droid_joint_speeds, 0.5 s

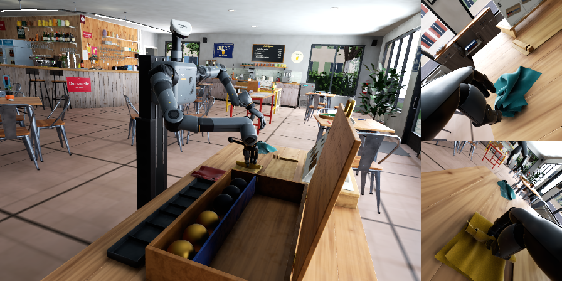R joints 31 36 -31 82 83 -74 -66, 567 -148 27, 0 7 -100, 0 100 7, 0, tips 17 42 121, 24 57 124, 6 59 124, -13 53 121. L joints 42 98 -76 130 30 -38 78, 500 309 129, -1 0 -100, -100 2 1, 40, tips 16 -19 124, 26 -75 125, 6 -75 124, -15 -75 121. Torso joints 682. Base. Camera 848 -1445 495, -34 90 -26, 93 37 6

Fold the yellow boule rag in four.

[-0.01, 0.02, -0.02, 0.03, -0.04, 0.01, 0.05, 1.00, -0.009, -0.062, 0.031, 0.004, 0.039, 0.016, 0.000, 0.022, 0.008, -0.002, 0.013, 0.001, 0.00, 0.00, 0.00, 0.00, 0.00, 0.00, 0.00, 0.59, 0.000, 0.000, 0.000, 0.000, 0.000, 0.000, 0.000, 0.000, 0.000, 0.000, 0.000, 0.000, 0.000, 0.000, 0.000, 0.000]
